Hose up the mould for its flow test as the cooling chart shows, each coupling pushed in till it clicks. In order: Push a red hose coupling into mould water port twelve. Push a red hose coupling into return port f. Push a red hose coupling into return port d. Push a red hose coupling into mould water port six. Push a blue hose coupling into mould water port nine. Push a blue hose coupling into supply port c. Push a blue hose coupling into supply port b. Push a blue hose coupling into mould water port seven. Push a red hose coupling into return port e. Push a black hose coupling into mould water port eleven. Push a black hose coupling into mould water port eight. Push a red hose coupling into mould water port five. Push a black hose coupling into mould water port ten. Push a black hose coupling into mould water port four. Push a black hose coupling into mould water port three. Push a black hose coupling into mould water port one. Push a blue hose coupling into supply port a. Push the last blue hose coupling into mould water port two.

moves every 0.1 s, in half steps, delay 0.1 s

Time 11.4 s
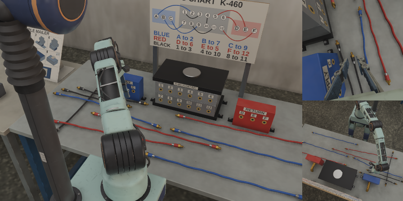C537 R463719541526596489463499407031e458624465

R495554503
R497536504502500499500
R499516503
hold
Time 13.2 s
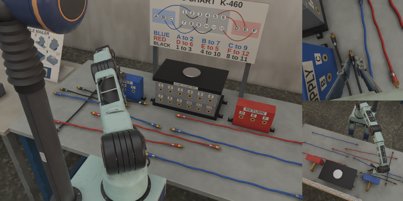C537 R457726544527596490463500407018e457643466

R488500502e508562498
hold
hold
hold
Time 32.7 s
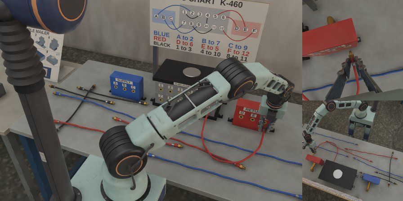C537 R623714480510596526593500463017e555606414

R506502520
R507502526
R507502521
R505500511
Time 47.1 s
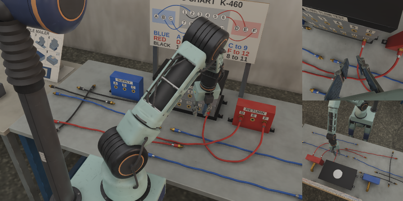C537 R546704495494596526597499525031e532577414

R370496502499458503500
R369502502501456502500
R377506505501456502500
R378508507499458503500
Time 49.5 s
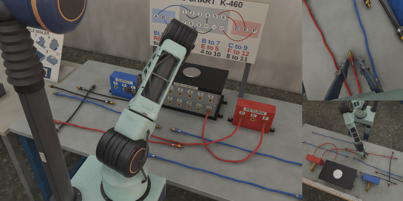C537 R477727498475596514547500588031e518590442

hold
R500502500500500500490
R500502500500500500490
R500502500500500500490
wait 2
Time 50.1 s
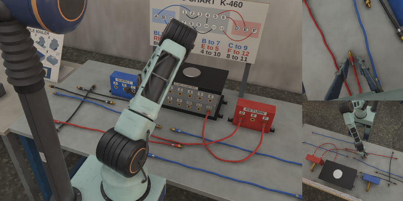C537 R476727498475596514547500588022e518590442

R500502500500500500478
hold
hold
hold
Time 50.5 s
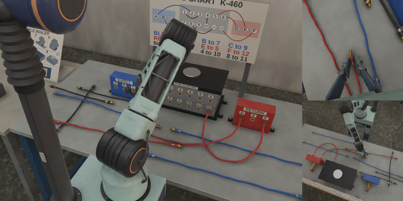C537 R476727498475596514547500588018e518590442

hold
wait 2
R498478501
R496450502
R503422501500504500500
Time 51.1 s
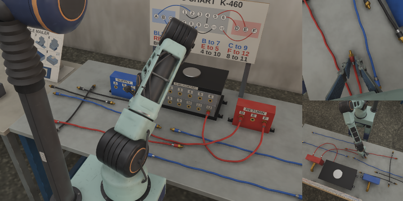C537 R476722498475596514547500588018e518586439

R517412502498510501500
R552430500498524501500
R585454499498538501500
R605472498500548500500
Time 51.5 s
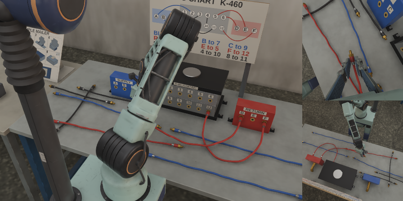C537 R486707498478596518562500579018e519577428

R612480499500552500500
R615484497500552500500
R619484495499552498500e514488466
R619486495499552498500e511492474
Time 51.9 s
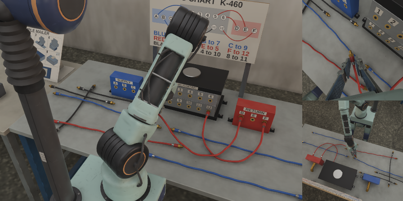C537 R511703497486596525587500549018e523573419

R622488496499554498500
R619488495499552498500
R619486495499552498500
R621484494499552498500
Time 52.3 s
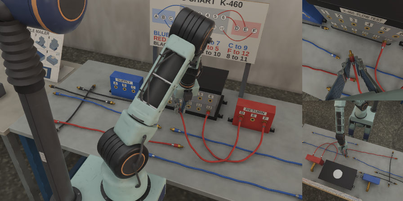C537 R537700496497596528599500511018e524572416

R615486497499552498500
R597490500499548498500
R575496506499544498500
R546508515501534497500
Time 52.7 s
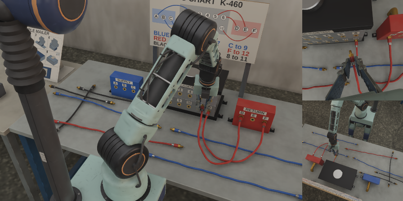C537 R559698496507596526597500474018e525574418

R524516526501524497500
R512512537499512498500
R511504539500504500500
R508500525
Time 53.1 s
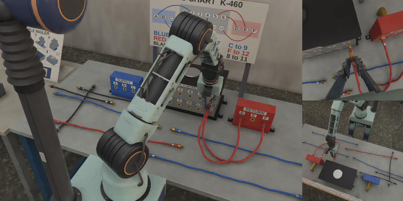C537 R563700503510596525593500463018e525579425

hold
R498498501
hold
R501500502
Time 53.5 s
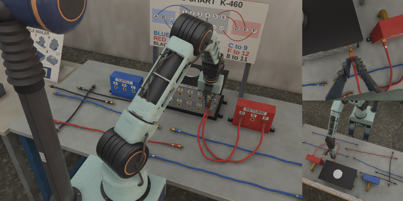C537 R563700504510596526593500463018e525579425

R501500506
R504500512
R505500518
R505500518
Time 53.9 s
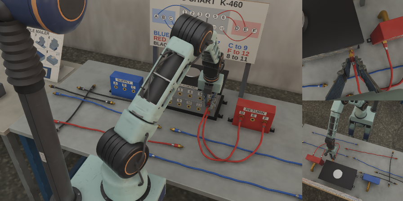C537 R564700507510596526593500463018e526580426

R504500512
R501500506
hold
hold
R506498515500498500500
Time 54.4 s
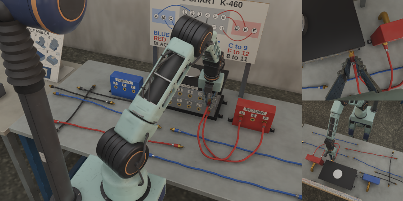C537 R564700508510596525593500463018e526581427

R510496529
R511498535
R511498535
R510498533
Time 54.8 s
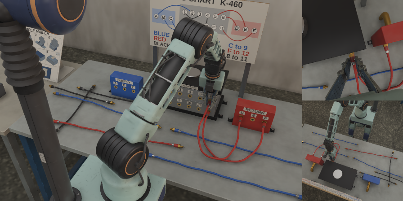C537 R565701510509597523593500464018e527585430

hold
R503496514
R499496507
R498496501
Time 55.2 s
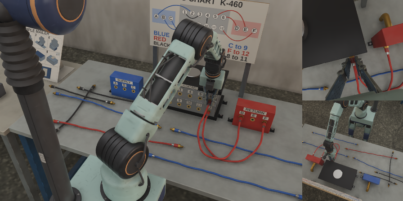C537 R566701511509597523593500464018e527584430

R496496497
R496496497
R496496497
hold
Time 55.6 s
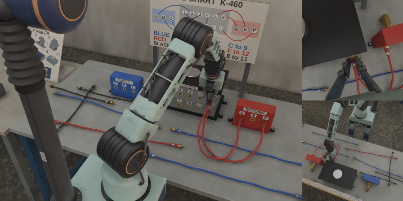C537 R566701511510596525593500464018e527583429

hold
R496496497502500499514
R496496497502500499513
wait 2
R499490494
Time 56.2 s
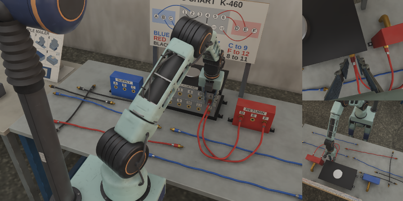C537 R565700511510596526593500464031e526583429

R495468482
R487452475500508500500
R477450473500522500500
R468464478498536501500
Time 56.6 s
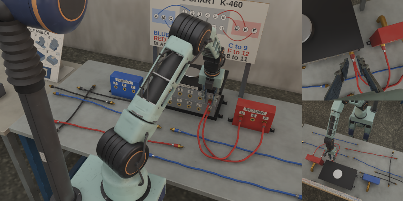C537 R563693507512596526591500459031e521575424

R467484483498546501500
R468498490498552501500
R466502491500556500500
R463500490500556500500
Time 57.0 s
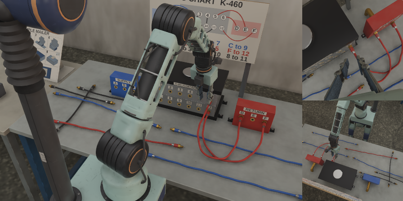C537 R556690504519596520572500430031e509571427

R462500488500556500500
R465500489497554499500
R466504491497554499500
R467504492500554500500e467506519
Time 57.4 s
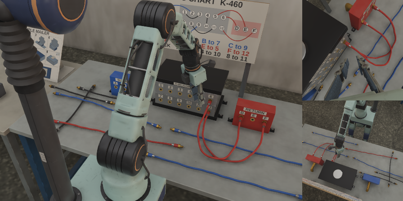C537 R548690501526596510538500407031e498571431

R468504490500556500500
R469502487500556500500
R465504489500556500500
R462510488500554500500
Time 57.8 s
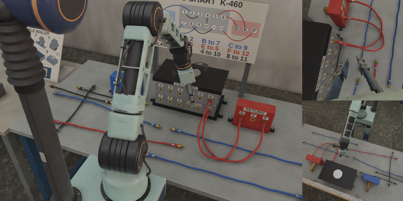C537 R541690499528596499496500400031e491572435

R457518486498552501500
R449536484498548501500
R442564483499540498500
R445570485500528500500
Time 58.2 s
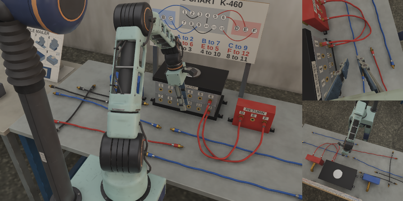C537 R531696496525596489460500409031e484577441

R458556488500518500500
R476534492500510500500
R489514497500504500500
hold
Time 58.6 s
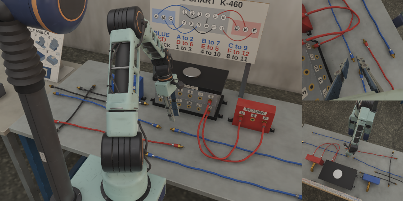C537 R523707494524596485449500414031e480580444

hold
hold
B500502500
B500507500
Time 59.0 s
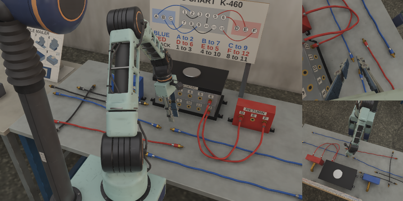C537 R523707494524596485449500414031e480580444

B500515500
B500523500
B500529501
B500531501
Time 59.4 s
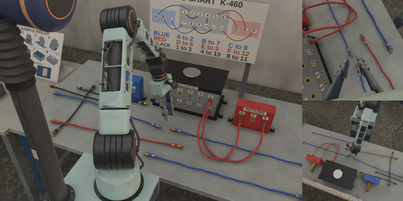C537 R514707497524596485449500414031e472580448

B500530500
B500527500
B500521500
B500514500
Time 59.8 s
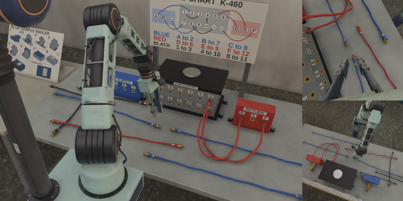C537 R503707502524596485449500414031e461580452

hold
hold
hold
hold
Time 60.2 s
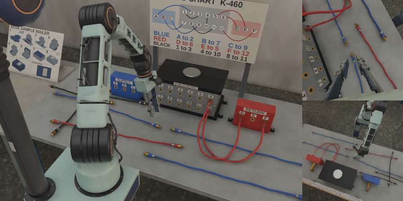C537 R502707502524596485449500414031e460580452

hold
hold
hold
R499524503
R496550505500498500500
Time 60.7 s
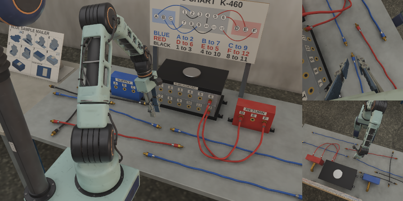C537 R502707502524596486449500414031e460581453

R496572505
R497578504500498500500
R497568499
R497546499
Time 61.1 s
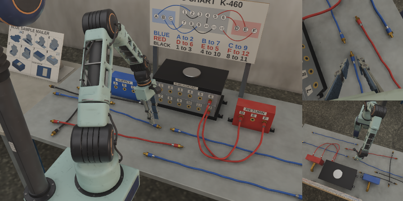C537 R501723503524596485450499413031e460590461

R497524499
hold
hold
hold
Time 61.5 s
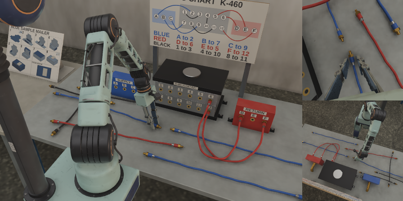C537 R501727503524596486450500413031e460592462

R499504498500500500490
R499504498500500500490
R500504500500500500490
R500504500500500500490
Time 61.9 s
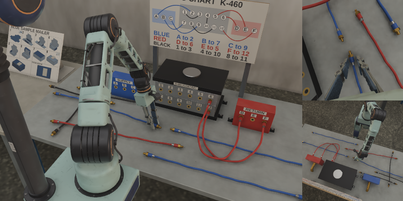C537 R501727503524596486450500413021e459592462

R500504500500500500490
R500502500500500500491
R500502500500500500491
R500502500500500500491
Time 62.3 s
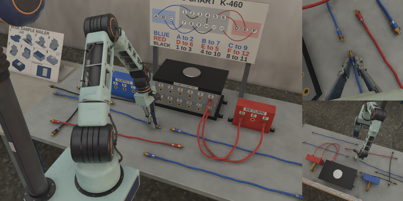C537 R501727503525596486450500413018e459592462

hold
hold
R500474500
R500446500500498500500
R505420502500488500500
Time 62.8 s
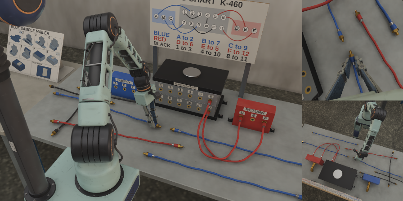C537 R501722503525596486451500413018e459588459

R513418504498474501500
R522448509498460501500
R530482510499448498500
R529502508500444500500
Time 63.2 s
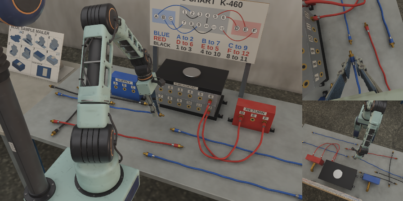C537 R505710504528596493477500403018e462580452

R527500509500442500500
R530498507500444500500
R531498509500444500500
R531498509501444502500
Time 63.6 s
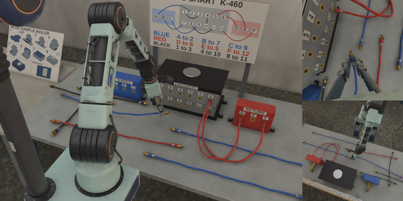C537 R511710506528596505520500402018e469577449

R530500507501442502500
R531500509500442500500
R531500509500442500500
R531500509500442500500
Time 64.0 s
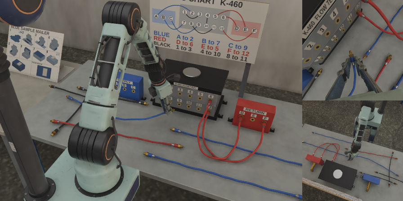C537 R518710508523596516559499419018e481576444

R531502509501442502500
R528508510501444502500e582514471
R523516510500450500500e578522476
R517526516500460500500e563530490
